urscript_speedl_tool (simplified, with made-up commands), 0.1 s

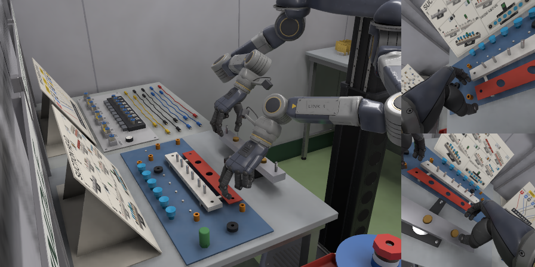R 74 528 1083, 0 100 0, -91 0 -41, 46, tips 15 16 125, 24 77 126, 7 76 125, -10 41 60, -21 39 54. L 80 570 807, -2 100 -1, 82 2 57, 58, tips 15 -10 124, 24 -83 126, 7 -83 125, -10 -40 66, -21 -39 59. Base. Camera 625, -2 45 90, 100 3 0

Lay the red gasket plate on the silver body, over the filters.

right: speedl(in_tool([-0.103, 0.197, 0.030, -0.03, -0.05, 0.22]), a=5)
right: rq_move(100)
right: set_thumb([0.000, 0.000, 0.000])
right: set_index([0.000, 0.000, 0.000])
right: set_middle([0.000, 0.000, 0.000])
right: set_ring([0.000, 0.000, 0.000])
right: set_little([0.000, 0.000, 0.000])
left: speedl(in_tool([0.000, 0.000, 0.000, 0.00, 0.00, 0.00]), a=5)
left: rq_move(100)
left: set_thumb([0.000, 0.000, 0.000])
left: set_index([0.000, 0.000, 0.000])
left: set_middle([0.000, 0.000, 0.000])
left: set_ring([0.000, 0.000, 0.000])
left: set_little([0.000, 0.000, 0.000])
set_base([0.000, 0.000, 0.00])
